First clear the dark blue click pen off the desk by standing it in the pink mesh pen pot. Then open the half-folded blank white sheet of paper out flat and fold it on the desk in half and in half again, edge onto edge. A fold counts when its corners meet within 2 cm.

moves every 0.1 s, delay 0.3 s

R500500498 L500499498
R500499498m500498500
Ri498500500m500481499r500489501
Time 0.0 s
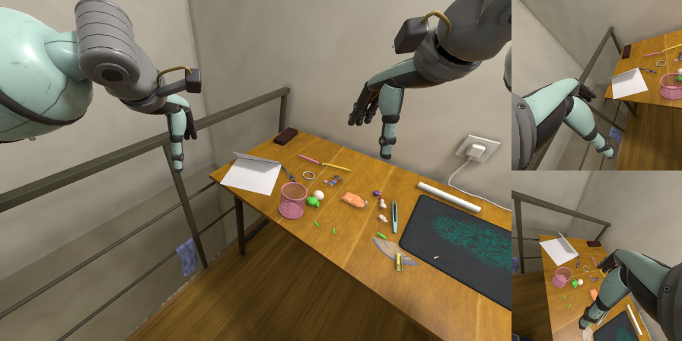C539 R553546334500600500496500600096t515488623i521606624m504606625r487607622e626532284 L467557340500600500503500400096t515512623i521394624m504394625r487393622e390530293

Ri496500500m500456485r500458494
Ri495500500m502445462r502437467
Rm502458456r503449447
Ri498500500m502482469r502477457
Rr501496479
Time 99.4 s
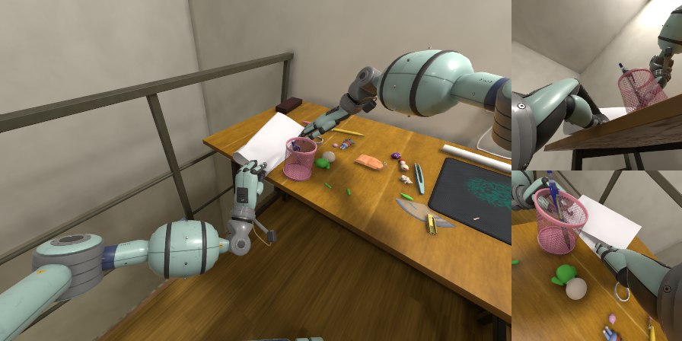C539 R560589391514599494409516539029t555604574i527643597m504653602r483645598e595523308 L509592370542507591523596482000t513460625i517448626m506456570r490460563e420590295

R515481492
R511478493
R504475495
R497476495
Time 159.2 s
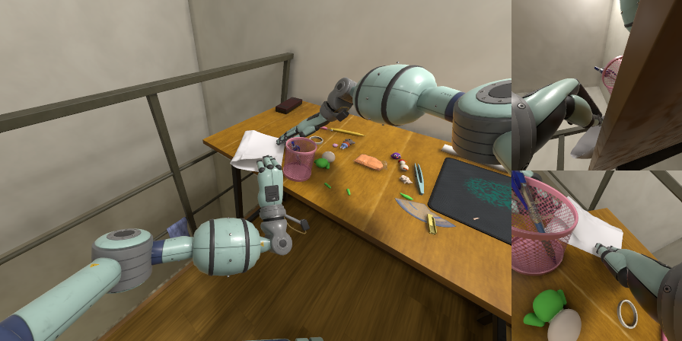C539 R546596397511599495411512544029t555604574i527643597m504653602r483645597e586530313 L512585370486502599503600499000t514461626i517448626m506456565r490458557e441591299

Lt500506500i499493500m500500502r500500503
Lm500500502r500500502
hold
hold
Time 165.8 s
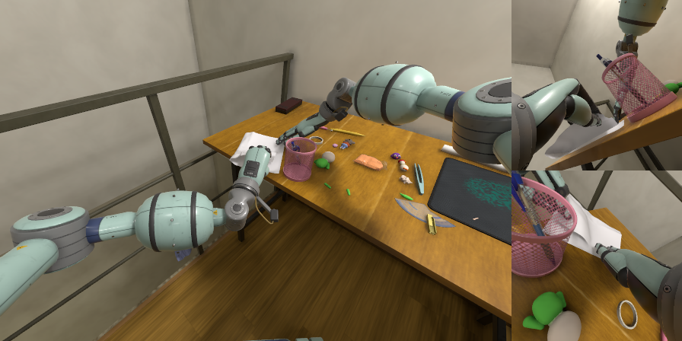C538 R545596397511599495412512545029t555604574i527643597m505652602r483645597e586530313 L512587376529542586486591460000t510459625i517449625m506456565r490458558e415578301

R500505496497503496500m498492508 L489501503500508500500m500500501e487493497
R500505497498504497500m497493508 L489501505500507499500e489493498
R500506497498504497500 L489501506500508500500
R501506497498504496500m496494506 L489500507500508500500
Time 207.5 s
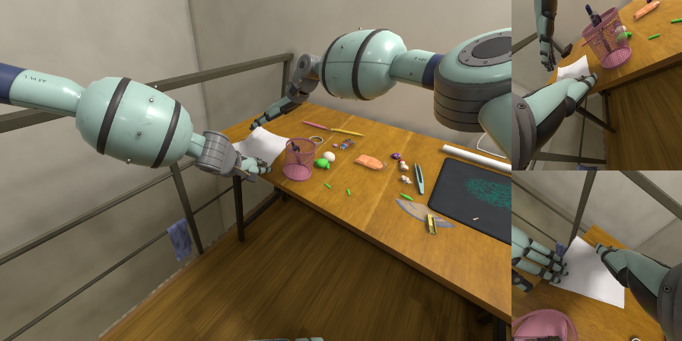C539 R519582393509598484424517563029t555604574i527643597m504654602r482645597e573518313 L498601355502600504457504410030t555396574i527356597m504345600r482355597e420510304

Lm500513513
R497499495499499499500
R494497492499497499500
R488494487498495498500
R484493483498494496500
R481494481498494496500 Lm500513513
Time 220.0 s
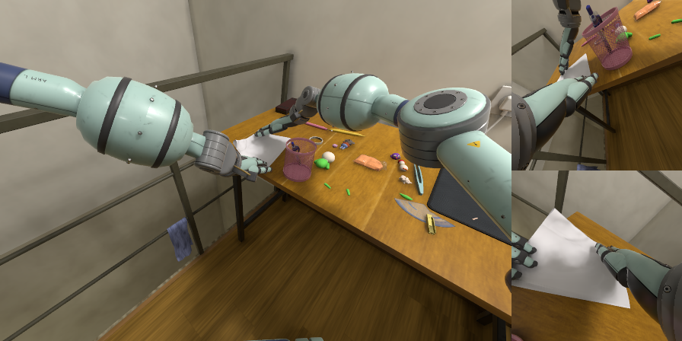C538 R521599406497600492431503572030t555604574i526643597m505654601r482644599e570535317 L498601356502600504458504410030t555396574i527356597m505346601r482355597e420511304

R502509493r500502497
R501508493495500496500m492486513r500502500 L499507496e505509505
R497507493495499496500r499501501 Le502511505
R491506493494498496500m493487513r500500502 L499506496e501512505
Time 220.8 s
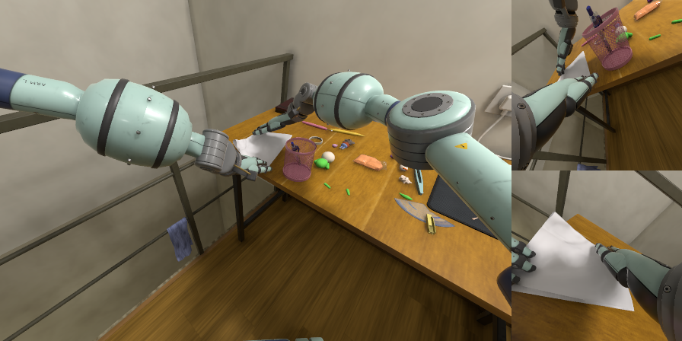C538 R518597407497600491428504570026t555604574i526643597m500648607r483645597e564537318 L498600356501600503458504409030t555396574i527356597m504347602r482355597e418513305

Rm502493506
Rm503494506
Rm503495505
R500511485m501496504
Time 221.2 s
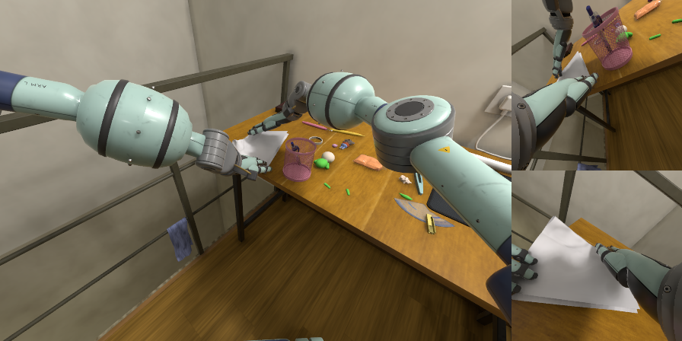C538 R516597407497600491427504568026t555604574i526643597m498648607r483645597e561538318 L498600356501600503458503409030t555396574i527356597m504347602r482355597e418513305

Rm502497504 Lm502515514
Rm502497504
Rm503496504
Rm502494506 Lm503514514
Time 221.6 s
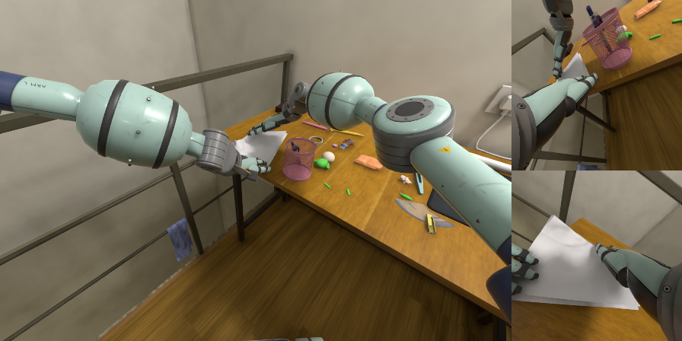C538 R515598406497599490427505568028t555604574i526643597m501652604r483645597e562538318 L498600356501600503458504409030t555396574i527356597m504347602r482355597e418513305

Rm501495506
Rm501494506
Rm501494506 Lm502513512
Rm500493507
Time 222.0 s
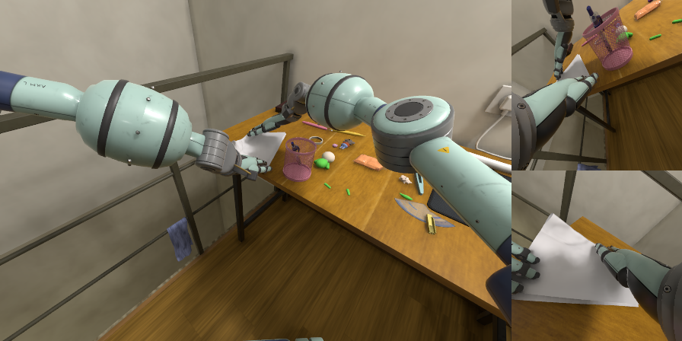C538 R515598406498599489427506568030t555604574i526643597m504654601r483645597e561538318 L498600356502600504458504409030t555396574i527356597m504347603r482355597e418513305

hold
Rm500492509
hold
R501505489
R501502488m500491510 Lm502513511
R502498487m499491510
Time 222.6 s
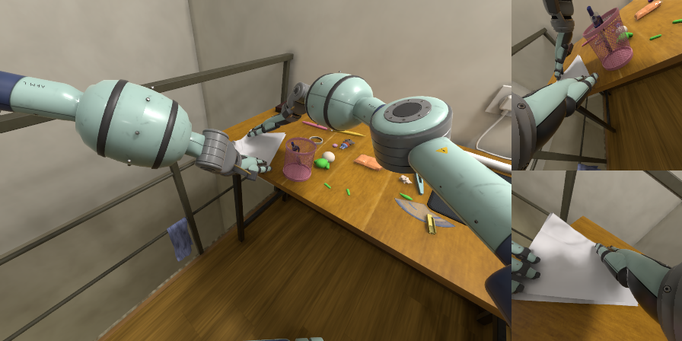C538 R515599406498599489427506568030t555604574i526643597m505655600r483645597e561538318 L498600356502600504458504409029t555396574i527356597m504347603r482355597e418513305

R504492487498500497500 L499506495
R506486488498500497500 Lm502513512
R507481489 L499504495m502514512
R508478490498500497500m500502498 L499501496
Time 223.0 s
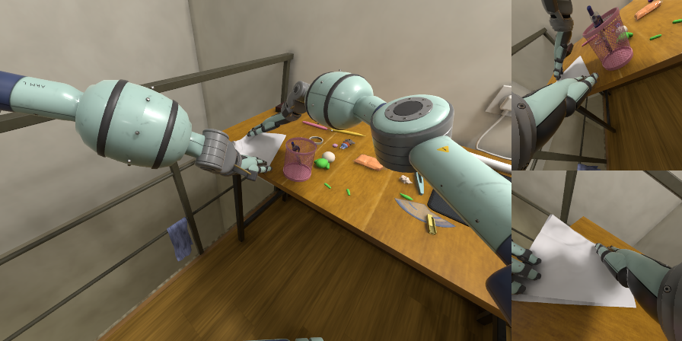C539 R516597405499599488427508568029t555604574i526643597m504653603r483645597e563535318 L498600356502600504458504409029t555396574i527356597m505347602r482355597e418513304

R513475490498500497500m500506494 L499495496m501513512
R517474489497499496500m500506493 L499488497m500512511
R520473488496499496500m500504495 L499483498497501501500m500508508
R520475486497499497500 L496481504498503501500m499502503
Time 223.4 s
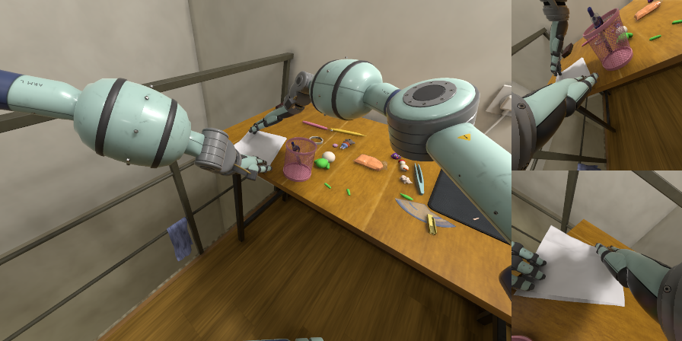C539 R519590403502599485427512568026t555604574i526643597m504648608r483645597e566529317 L498599355501600503458503409028t555396574i527356597m506351605r482355597e418512303

R522478484498498497500 L491482512499507501500m499493494
R524483484499498498500e507494498 L487485519499510500500m498490492
R525486484499497499500e510495497 L484488524499513500500m499492492
R522490485 L482489527500514500500m499493493
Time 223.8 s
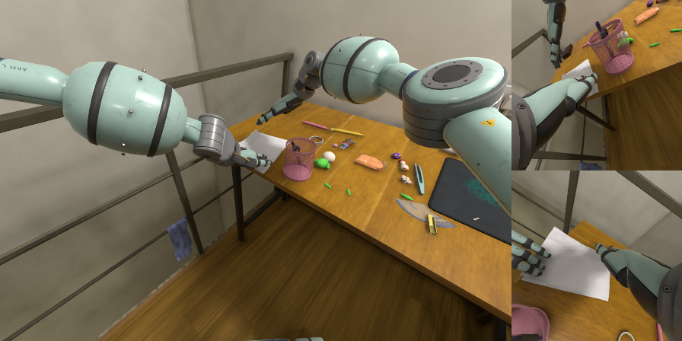C539 R527579399507598481427518566029t555604574i526643597m504653602r483645597e571522314 L496593356500600501455501411024t555396574i527356597m506359614r482355597e416508301

R515493488500498500500 L483490527500514500500m500500499
R509497492 L482493526500515500500m500496495
R503498495 L482496527500515500500m500498497
L482499528500515500500
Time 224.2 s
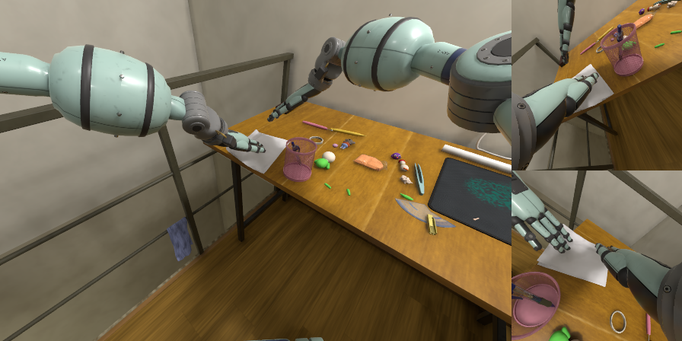C539 R536575394509598481425519563029t555604574i526643597m504653602r483645597e580516311 L490588367500600500439500420028t555396574i527356597m504349606r482355597e411512301

L483502528500515500500
L483503527501515500500
L484503526501515500500
L486502522501512501500
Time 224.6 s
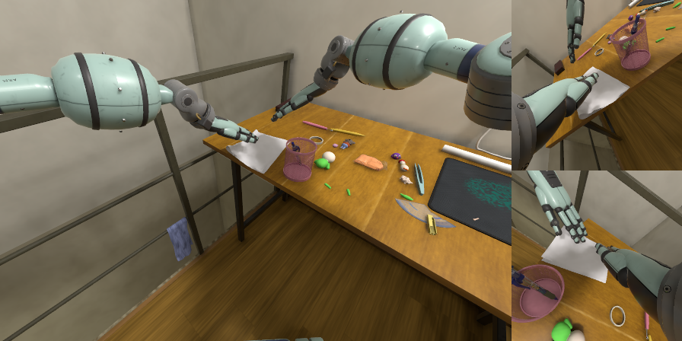C539 R537574393509598481424519562029t555604574i526643597m504653602r483645597e581516311 L483586379500600499424500435030t555396574i527356597m504347602r482355597e409525304

L490501515500509501500
L495500507500505500500
L498499501501502500500
L499499498
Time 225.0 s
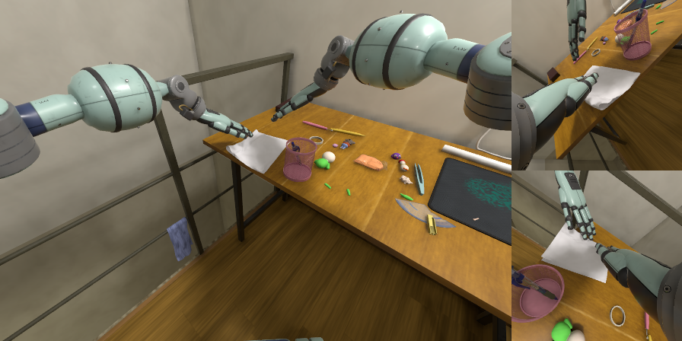C539 R537574393509598481424519562029t555604574i526643597m504653602r483645597e581516310 L477588391500600499413500450030t555396574i527356597m504347602r482355597e416534308

hold
hold
hold
hold
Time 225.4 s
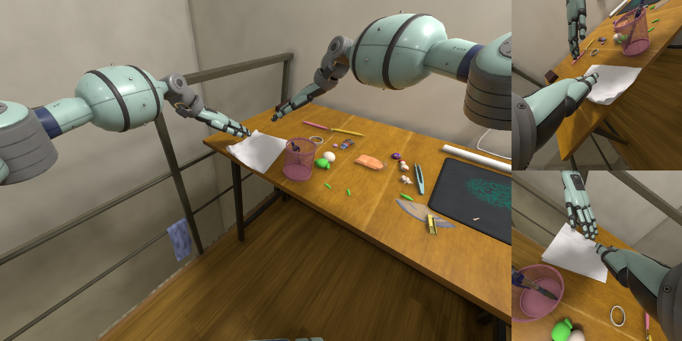C539 R537574393509598481424519562029t555604574i526643597m504653602r483645597e581516311 L476588392500600500412500453030t555396574i527356597m504347602r482355597e417535309

L500498497500500500500
L500497497
hold
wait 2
Li499503504r501503504
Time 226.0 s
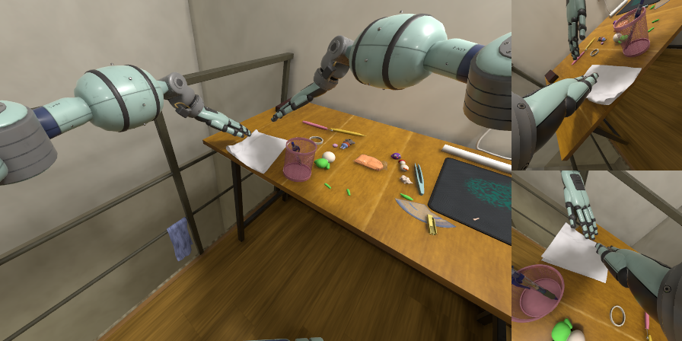C539 R537574393509598481424519562029t555604574i526643597m504653602r483645597e581516311 L476587392500600500412500453030t555396574i527356597m504347602r482355597e417535309

hold
Lr501503502
Li500501500r500499498
Li500499499r500499498
Li500500499r500500501
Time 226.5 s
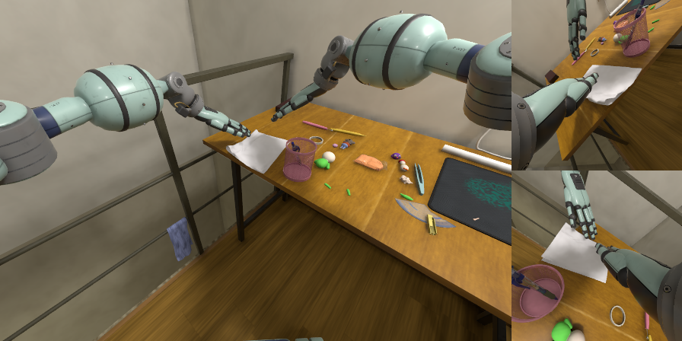C539 R537574393509598481424519562029t555604574i526643597m504653602r483645597e581516311 L476587392500600500412500453028t555396574i526359600m504347602r483358601e417535309

Li500501500r500502502
Li500501501
Lr500500499
Lr500499499
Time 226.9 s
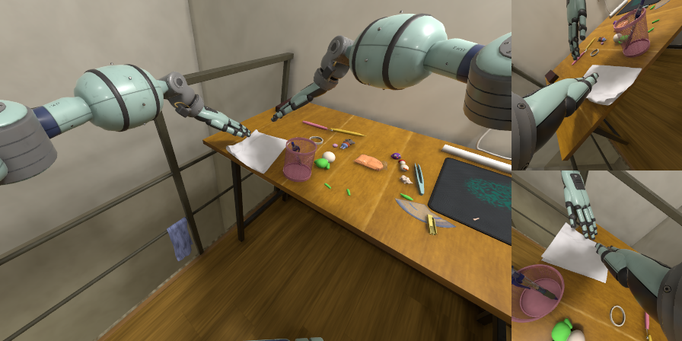C539 R537574393509598481424519562029t555604574i526643597m504653602r483645597e581516311 L476587392500600500412500453028t555396574i526360600m504347602r483358601e417535309

hold
hold
L501502497500501500500
L503506496500502500500
L505512495500503500500e516512506
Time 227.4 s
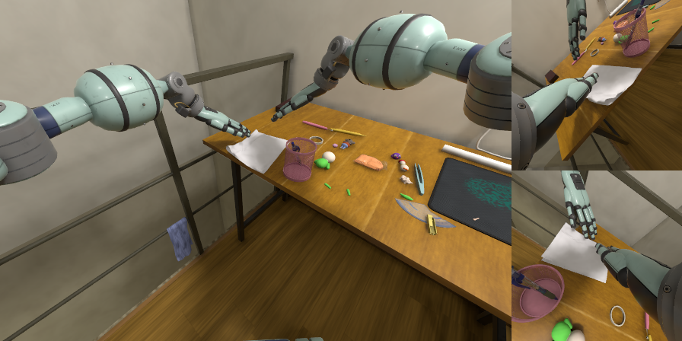C539 R537574393509598481424519562029t555604574i526643597m504653602r483645597e581516311 L476587392500600500412500453028t555396574i526359600m504347602r483358600e417535309

L506515494500504500500e516512505
L506516494500504500500
L504515495
L502515496501501500500
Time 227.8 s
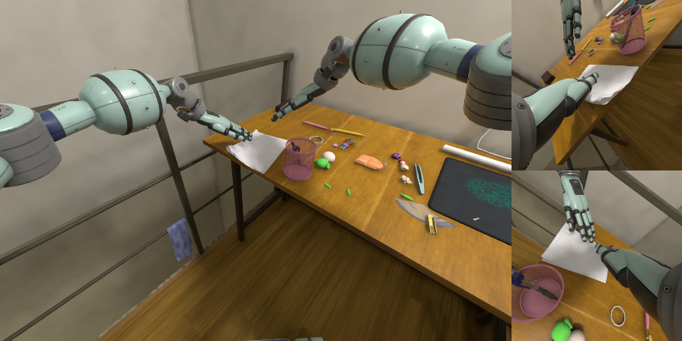C539 R537574393509598481424519562029t555604574i526643597m504653602r483645597e581516311 L477592391500600499410500457028t555396574i526359600m504347602r483358600e418536309

L500513497
L500510497
L500506497
L501504495500496501500
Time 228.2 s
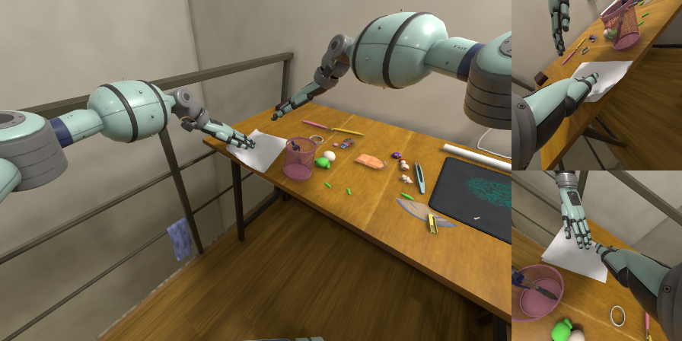C539 R537573393509598481424519562029t555604574i526643597m504653602r483645597e581516311 L479598390501600500409500459028t555396574i526359600m504347602r483358600e418540309

L501503492499492501500r500501501
L502503489499488502500
L502502487499485502500
L502502486499483502500
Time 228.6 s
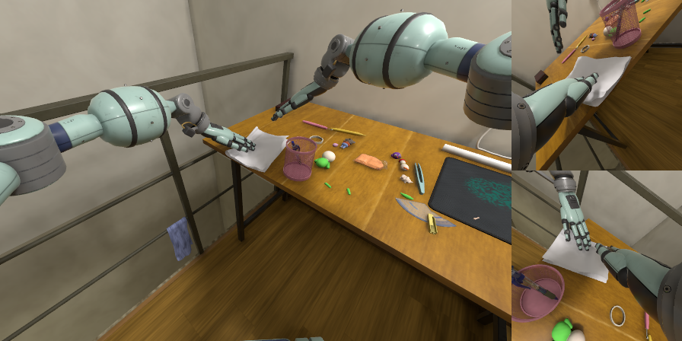C539 R537573393509598481424519562029t555604574i526643597m504653602r483645597e581516311 L479599390502600501411502454029t555396574i526358599m505345600r483357599e416540309

L501502486499481502500e501483499
L501502487499481501500e505478499
L500502487499482501500e508479500
L501502487499482501500e509486501
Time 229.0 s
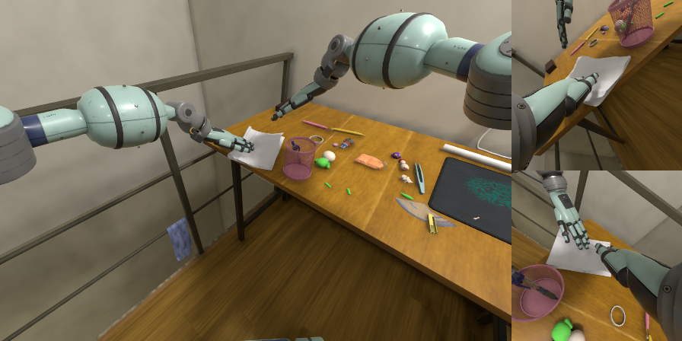C539 R537574393509598481424519562029t555604574i526643597m504653602r483645597e581516311 L480599385501600501424501435030t555396574i526358599m505345599r483357599e411532306

L502501488499482502500e509493502
L505501489499481502500e511498504
L507501491499481501500e513502506
L510502492499481501500
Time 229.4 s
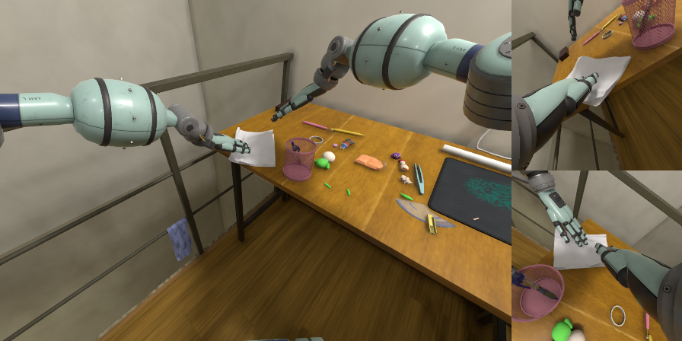C539 R537574393509598481424519562029t555604574i526643597m504653602r483645597e581516311 L481600381502600501442502418030t555396574i526358599m505345600r483357599e411522304

L511502493499481501500
L513501494499481501500
L514501495499482501500
L515501496499482501500
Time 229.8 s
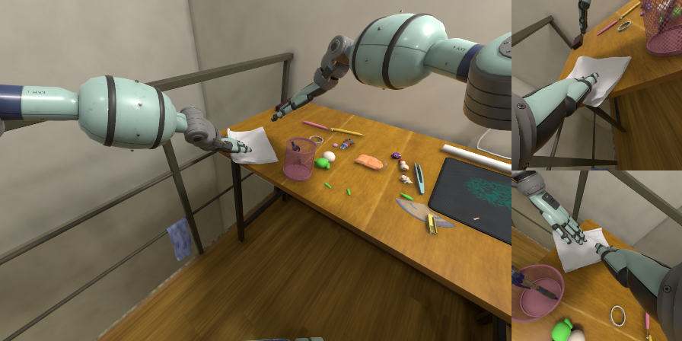C539 R537574393509598481424519562029t555604574i526643597m504653602r483645597e581516311 L485600378501600501465502406029t555396574i526358599m505345600r483357600e415519305

L516501497499482500500
L516501498499482500500
L514501498499483500500e526517511
L511501498499487501500e519519509
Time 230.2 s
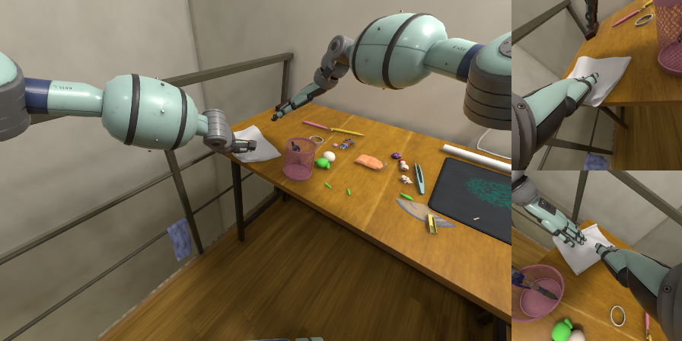C539 R537574393509598481424519562029t555604574i526643597m504653602r483645597e581516311 L491600377501600501490501400029t555396574i526359600m504345600r483357600e424518308

L507501499499491500500e513518507
Le509516506
L501501498
hold
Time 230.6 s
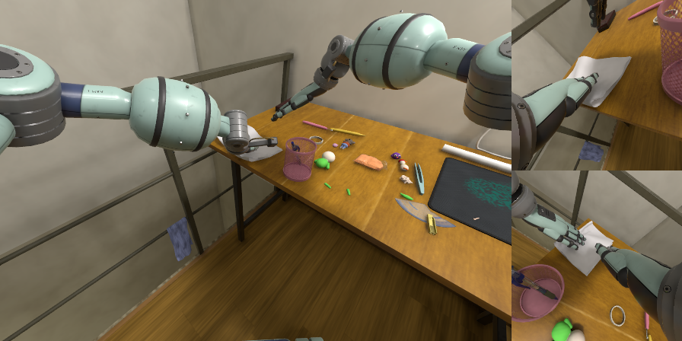C539 R537574393509598481424519562029t555604574i526643597m504653602r483645597e581516311 L495600377500600501509501400029t555396574i526359600m504345600r483357600e431521310

hold
Ri499496506r500496505
hold
Ri499496505
Ri500498502
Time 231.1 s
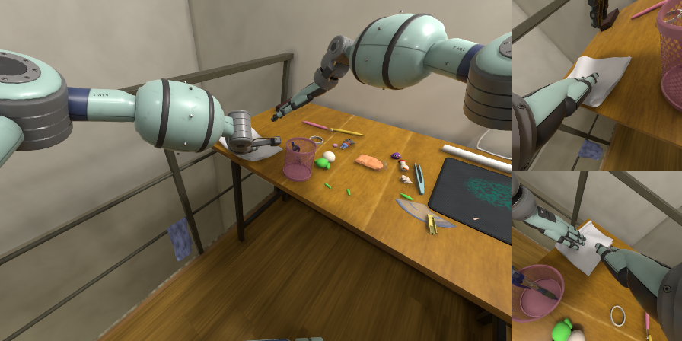C539 R537574393509598481424519562029t555604574i526643598m504653602r483644598e581516311 L496600378500600501510501401029t555396574i526359600m504345600r483357600e431522310

hold
hold
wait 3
R500503497501497500500
R500508497502494501500
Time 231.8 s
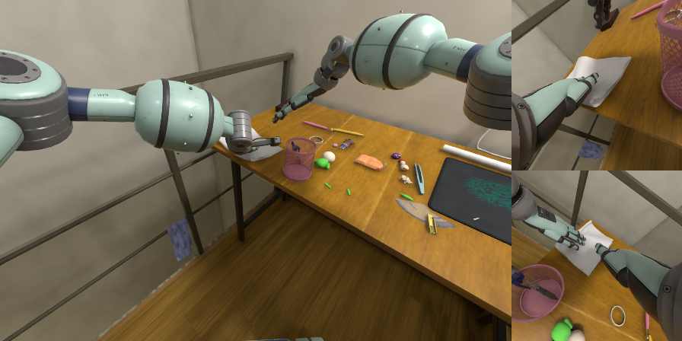C539 R537574393509598481424519562027t555604574i526639603m504653602r483641602e581516311 L496600378500600501510501401029t555396574i526359600m504345600r483357600e431522310

R499515496504490501500
R498519496506488502500
R497522496506487502500
R498522497505489501500
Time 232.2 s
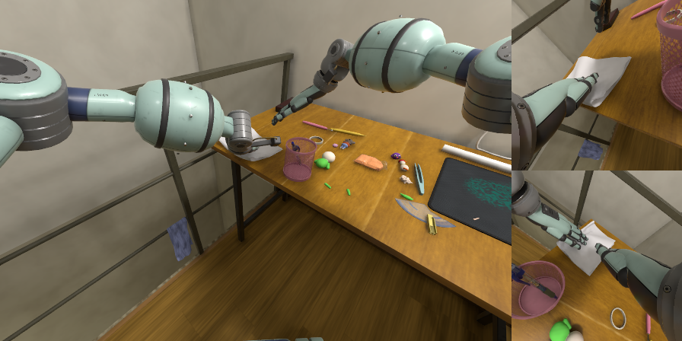C539 R537577393510598484419517556027t555604574i526639603m504653602r483641602e582518311 L496600378500600501510501401029t555396574i526359600m504345600r483357600e431522310

R497521498504492500500
R496519498503494500500
R496518498502496500500
R497516498502497500500
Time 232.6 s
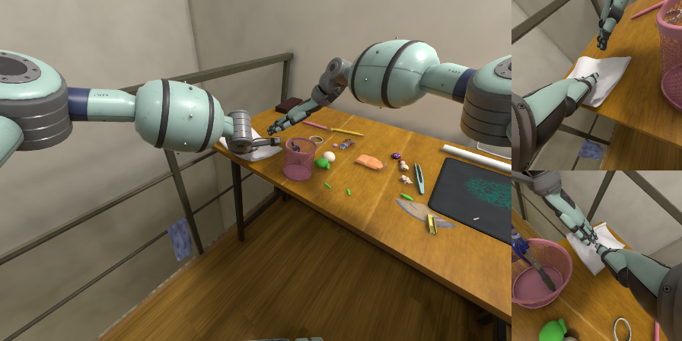C539 R536586393510599493411512544027t555604574i526639603m504653602r483641602e585523312 L496600377500600501510501401029t555396574i526359600m504345600r483357600e430522310

R498514498
R499512498
R500511497
R500510497
